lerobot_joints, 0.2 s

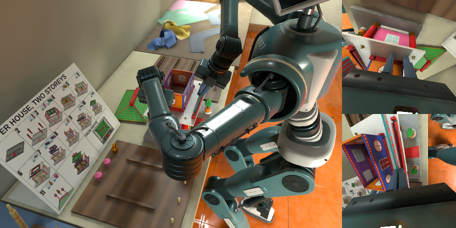R joints 124 -14 -99 108 -81 75 17, 278 122 177, 36 -2 -93, -91 -22 -35, 3. L joints 85 75 -86 123 -78 69 -33, 386 229 131, 9 -41 -91, 98 21 0, 25. Torso joints 301. Base. Camera -12 853 749, 38 -66 -65, -87 -49 0
{"right_j1.pos": 124.4, "right_j2.pos": -14.1, "right_j3.pos": -99.1, "right_j4.pos": 108.4, "right_j5.pos": -80.6, "right_j6.pos": 75.2, "right_j7.pos": 17.2, "right_grip.pos": 2, "left_j1.pos": 85.3, "left_j2.pos": 74.9, "left_j3.pos": -86.0, "left_j4.pos": 122.6, "left_j5.pos": -78.3, "left_j6.pos": 68.7, "left_j7.pos": -32.7, "left_grip.pos": 23, "t1.pos": 300.8, "forward.pos": 0.0, "left.pos": 0.0, "turn_left.pos": 0.0}

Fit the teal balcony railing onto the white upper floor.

{"right_j1.pos": 124.1, "right_j2.pos": -14.2, "right_j3.pos": -99.6, "right_j4.pos": 108.6, "right_j5.pos": -81.0, "right_j6.pos": 74.9, "right_j7.pos": 17.5, "right_grip.pos": 0, "left_j1.pos": 85.1, "left_j2.pos": 74.8, "left_j3.pos": -86.2, "left_j4.pos": 122.6, "left_j5.pos": -78.4, "left_j6.pos": 68.7, "left_j7.pos": -32.7, "left_grip.pos": 23, "t1.pos": 300.7, "forward.pos": 0.0, "left.pos": 0.1, "turn_left.pos": 0.0}
